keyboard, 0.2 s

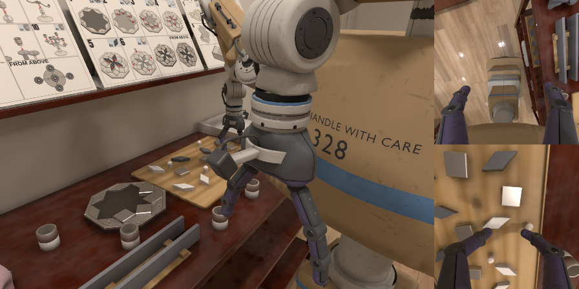R 62 450 967, 0 100 0, 75 0 -66, 51, tips 0 -34 146, 0 33 147. L 65 244 279, 0 100 0, -64 0 77, 126, tips 0 75 146, 0 -74 147. Base. Camera 1276, 0 40 92, 100 -1 0

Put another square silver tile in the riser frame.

R> d19 f6 w18 e1 x1 L> d1
